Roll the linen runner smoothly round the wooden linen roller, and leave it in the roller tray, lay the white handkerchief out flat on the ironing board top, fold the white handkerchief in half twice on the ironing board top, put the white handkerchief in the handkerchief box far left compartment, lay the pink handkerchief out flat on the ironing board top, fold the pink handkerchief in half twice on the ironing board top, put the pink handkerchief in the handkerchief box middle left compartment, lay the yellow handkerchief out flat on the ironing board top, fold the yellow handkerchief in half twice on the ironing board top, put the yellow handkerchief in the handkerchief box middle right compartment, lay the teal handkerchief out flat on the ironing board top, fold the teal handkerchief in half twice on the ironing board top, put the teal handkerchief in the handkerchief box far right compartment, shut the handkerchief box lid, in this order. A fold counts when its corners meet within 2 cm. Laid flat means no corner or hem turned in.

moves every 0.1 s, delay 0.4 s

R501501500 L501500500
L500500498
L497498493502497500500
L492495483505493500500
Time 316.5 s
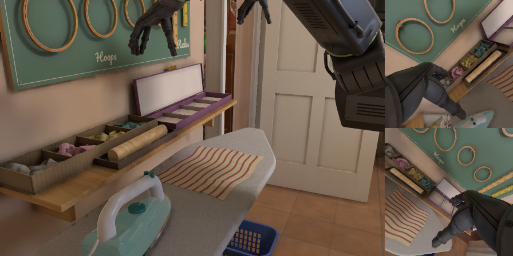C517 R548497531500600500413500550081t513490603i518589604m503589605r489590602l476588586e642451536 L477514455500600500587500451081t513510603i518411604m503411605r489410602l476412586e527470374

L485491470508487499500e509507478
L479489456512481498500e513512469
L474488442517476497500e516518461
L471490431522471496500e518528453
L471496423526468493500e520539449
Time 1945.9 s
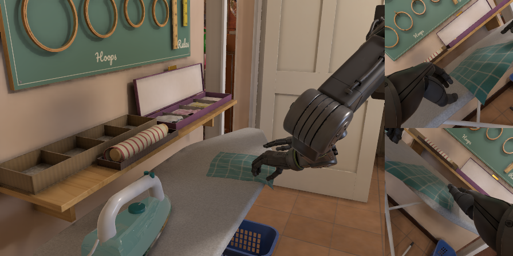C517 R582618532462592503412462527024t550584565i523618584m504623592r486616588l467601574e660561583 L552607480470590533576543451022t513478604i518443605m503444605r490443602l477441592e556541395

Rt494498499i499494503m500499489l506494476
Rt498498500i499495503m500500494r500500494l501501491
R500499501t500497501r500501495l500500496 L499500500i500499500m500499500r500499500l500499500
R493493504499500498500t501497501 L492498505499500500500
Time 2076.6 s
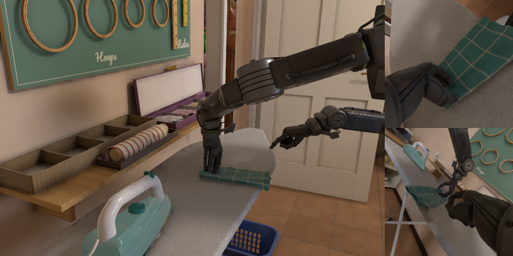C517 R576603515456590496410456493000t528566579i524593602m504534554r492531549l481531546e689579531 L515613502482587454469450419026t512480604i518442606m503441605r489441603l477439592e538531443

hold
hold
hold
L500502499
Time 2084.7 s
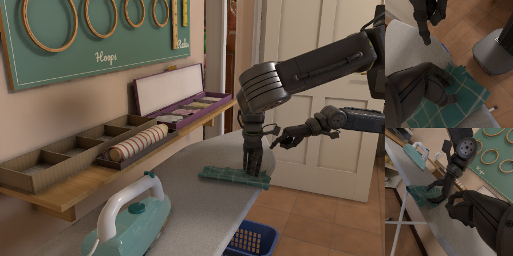C517 R576603515456590496410456493000t528566579i524593602m504534554r492531549l481531546e689579531 L548614497483589458467455417026t512480604i518442605m503441605r489441603l477439592e538532431

L502502492499504500500
L502502492499504500500m501500500
L502502492500504500500i500498500
L502502491500503500500
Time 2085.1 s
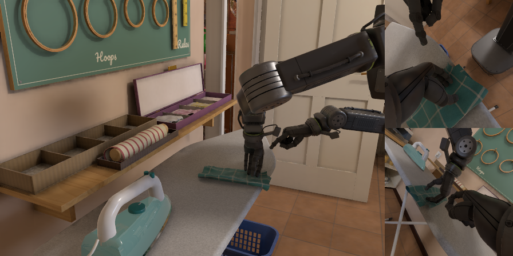C517 R576603515456590496410456493000t528566579i524593602m504534554r492531549l481531546e689579531 L548614496482589459464455418027t512480604i518441605m503441606r489441603l477439592e538532430

L502502491500503500500m499500500
L502502492i500499501
L502502494500502500500
hold
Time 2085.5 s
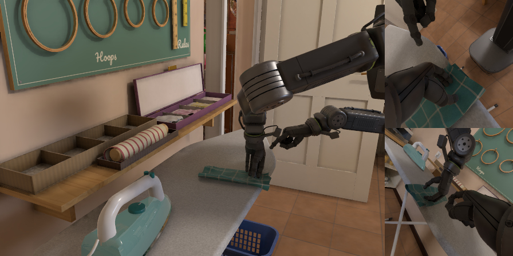C517 R576603515456590496410456493000t528566579i524593602m504534554r492531549l481531546e689579531 L549614493480589459461455420027t512480604i518441605m504441605r489441603l477439592e538531428

hold
L500502499
hold
hold
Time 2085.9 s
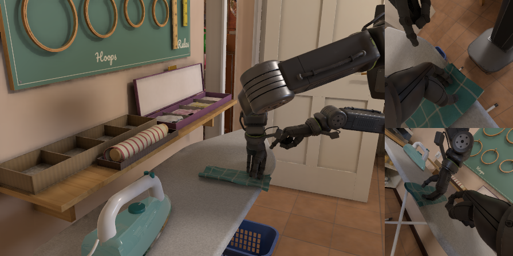C517 R576603515456590496410456493000t528566579i524593602m504534554r492531549l481531546e689579531 L549614491479589460459455421027t512480604i518441605m503441605r489441603l477439592e538531426

hold
Li500498500
hold
Rt500498503m500499501
Rt498485514i498499501m500498511r500498504l500500501
Rt494459526i495498502m500511537r500499525l501497514
Rt488439523i494497502m499540548r497526550l500507535 Lm500501500
Rt488442511m499550538r498550548l496537543
Rt490459499m499541516r498559527l494556527
Rt495478496m499522501l496549505 Li500498501
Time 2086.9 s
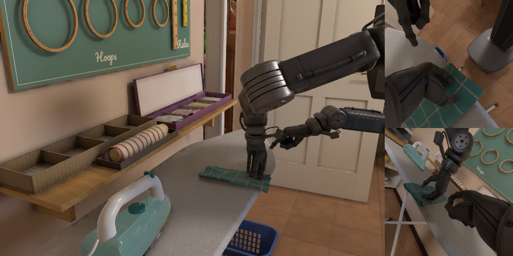C517 R576603515456590496410456493000t528563583i524593602m504533556r492531550l481531546e689579531 L549614491479589460459455421027t512480604i518441605m503441605r489441603l477439592e538531426

Rm500512499r500518498l498523495
R501501500t499496499l500509496 Lm500499500
Rr500502499l500504498
Ri500497501m500499500r500500499
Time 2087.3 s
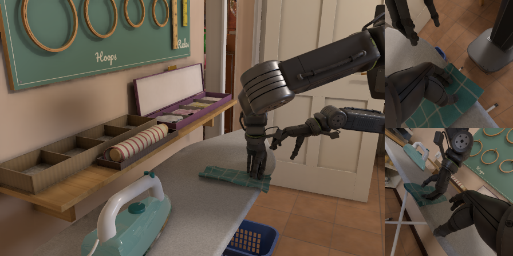C517 R576603515456590496410456493072t515499606i518590604m504577606r489572604l479561592e689579531 L549614491479589460459455421026t512480604i518442605m503442605r489441603l477439592e538531426

Rt500502501i500496502r500497500l500499501 L500499499
R501500500t500508502i499492502m500497500r500494500l500496502 L500494499i500497500
R502500499t500502501i500495501m500497501r500497500l500499501 L501490499
Rt500503501i500499500m500499501r500495500l500497501 L501488500i500499500r500499500
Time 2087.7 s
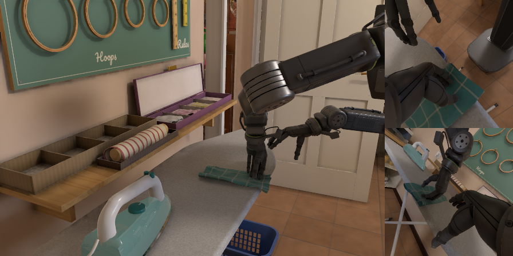C517 R576603515456590496410456493081t513489603i518590604m503589605r489590602l477587586e689579531 L549614491479589460459455421026t512480604i518442606m503441605r489441603l477439592e538531426

R502501499t500505501i500503499m500498500l500498501 L500487499501496500500i500501500
R502502498500499502500t500501500i500505498m500498499r500498500l500501500 L498486498503491499500
R502503498500498503500t500503500i500503499m500496500r500497500l500499501 L495486495505485498500
R501504496500498504500t500502499i500503498m500495500r500497500l500499501 L494487493506482497500
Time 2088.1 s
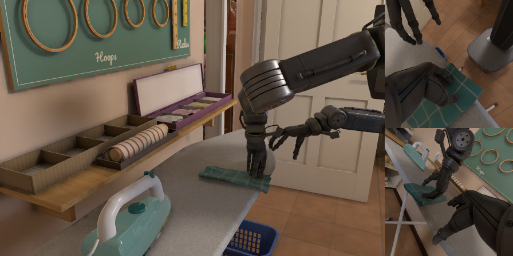C517 R576603515456590496410456493077t513493604i518580607m503586605r490585602l477585587e689579531 L549612491479589460459455421028t512480604i518439606m503441605r489441603l477439592e538530425

R501504496501498504500t499503499m500495500r500496500l500496502 L491488490506481497500t501501500m500499500r500499500l500499500
R500505495501498504500t499503500i500502499m500496500r500497500l500496502 L489488487507481497500
R499506495501498504500t500503500i500497498m500496500r500497500l500496502 L488489485507481497500
R499507494500498504500t500506501i500504499m500498500l500498501 L487489483507480498500
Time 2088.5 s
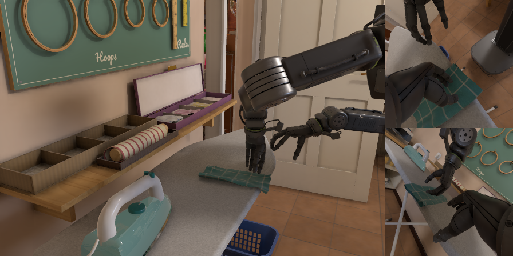C517 R576604515455589496411454492072t513497605i517580607m503583605r490581602l477584588e690579531 L548607490484591461466458416027t512480604i518440606m503441605r489440603l477439592e538528422

R500507494500498504500t500512500i500502499m500498500r500499500 L488490483507480498500t500501500i500499500m500499500l500499500
R500506494500498504500t500503500i500503499m500497500r500497500l500498501 L489491484507480498500t499500500i500500499m501500500l501500500
R500506494500498504500i500494499r500497500l500497501 L491492484508480499500t500501500i500499500m500499500r500499500l500499500
R500505494500498505500t500499500i500502500m500499500 L493493484509480500500
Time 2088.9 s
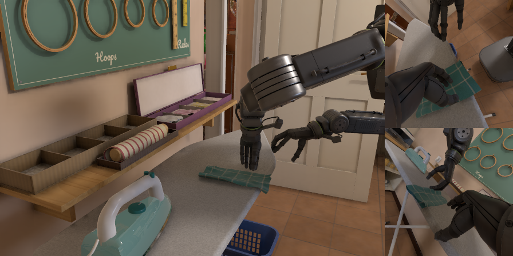C517 R576605513451587496413451490064t513501605i517577607m504577605r490578602l477579590e691578531 L545604487494594466483465408028t513481604i518440606m503440605r489440603l477438592e540527414

R500505493500498505500t500508499i500500501m500498500 L494494483510480503500t500502500i500498500m500499500r500498500l500498500
R501505493500498505500t500501500i500498500m500497500r500498500l500498500 L494495483510480504500t500501500i500500499r500500499l500500499
R500505493500498505500i500492499r500497500 L496496482511479505500t500502500i500499500m500499500r500499499l500499500
R500506494500497505500t500498500i500493499m500497500r500497500l500498500 L496496482511479505500t500501500
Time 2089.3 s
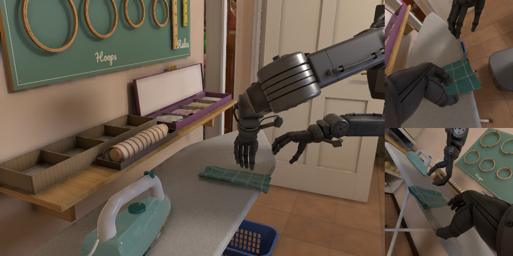C517 R575606511447585494416447488058t513506605i517578606m504574605r490575602l477576591e691578531 L542601482503596473503473404030t513482604i518440605m503439605r489439603l477438592e543525404

R499506493500497506500t500501500i500500499m500499500 L498497481511479505500t500501500i500498500m500498500r500498500l500498500
R499506493500498506500t501509499i500503500m500498500r500498500l500499500 L499498482511479505500i500499500m500499500r500499500
R498507492500498506500t500502500i500498500m500498500r500498500l500498500 L501499485511479505500t500501500i500499500m500498500r500498500l500498500
R498507491499498505500i500496500m500497500r500498500l500498500 L503500488511479505500m500499500r500499500l500499500
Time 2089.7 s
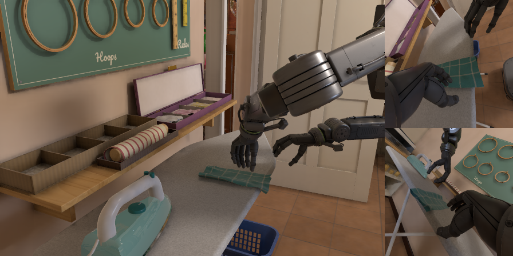C517 R575607509443582493419443487053t512508605i517574606m504572605r490572602l477573592e691578531 L540599477504599484525484404032t513483604i518438605m503438605r489438602l477436592e549523395

R497507491499498505500r500498500l500498500 L505502490512482506500t500502500i500499500m500499500r500499500l500499500
R496507492499498505500t500499500i500496500 L507504492514487509500t500501500
R496508492500497506500t500501500i501500500l500499500 L510507492516491511500t500502500i500499500m500499500r500499500l500499500
R495508491500497506500t500508499i500497500m500498500r500498500l500498500 L512511491517494512500t500501500
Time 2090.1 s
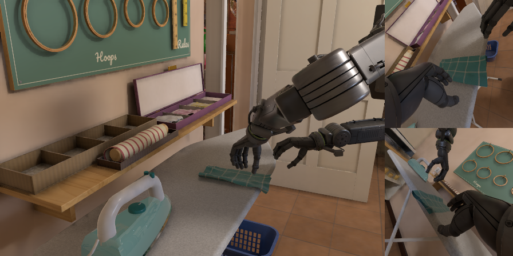C517 R574609507438578492423438485047t513513604i517574606m504570605r490570602l477571592e691578531 L539598472500600496546496411035t512484604i518437605m503437605r489436602l477434592e555522386

R495508491500497506500t500501500 L514515491517495513500t500501500i500499500r500499500l500499500
R495508492499497506500t500504500i500497500r500498500 L515518490517496513500
R495509493499497506500t500508499i500494499m500496499 L515519491517496513500t500501500i500499500m500499500r500499500l500499500
R494509493499497506500t500499500i500498500m500499500 L515520492518496513500i500499500e508519500
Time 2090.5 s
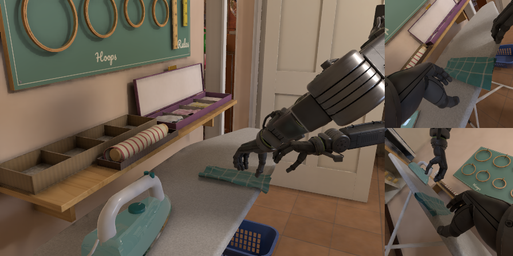C517 R573611504434575490427434483045t513511605i518570605m504568605r490568602l477570592e690579530 L541599470491599510558513420037t512486604i518436605m503436605r489435602l477434592e560523381

R494509492500498505500 L514520494517497513500
R494509492500498504500 L514520496517499512500
R494509492 L514519499516501512500
R494509492500499503500 L515518502515502512500
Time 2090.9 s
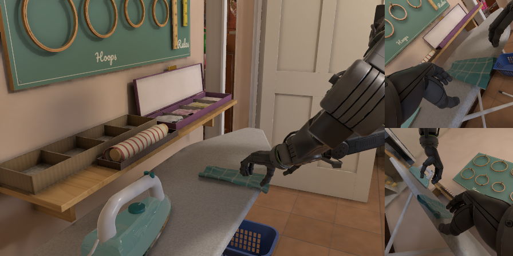C517 R571613502430570487432429481034t513519604i517565605m504565605r490566602l477568592e687580530 L544604467477594526559535427039t512486604i518435605m503435605r489435602l477433592e565526378

R495509493500499503500t500499500 L516518506514502512500
R495509494 L517518510514502511500
R494508494500499502500 L517520512514502511500
R493508494500499502500 L517522514514502511500
